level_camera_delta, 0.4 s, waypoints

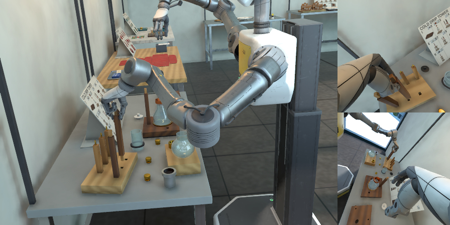R -50 261 1905, 0 100 0, -43 0 -90, 73, tips 11 6 134, 26 95 136, 7 95 136, -11 43 71. L -242 468 1241, -1 99 17, 99 3 -12, 6, tips 16 -34 134, 17 -64 135, 7 -48 68, -11 -46 61. Base. Camera 727, -3 35 94, 100 7 0

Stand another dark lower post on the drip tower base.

R500500501500500500501t500499500i500500500m500500500r500500500 L548431630501547500494t503472489i505527488m500500500r500500500 B500500500
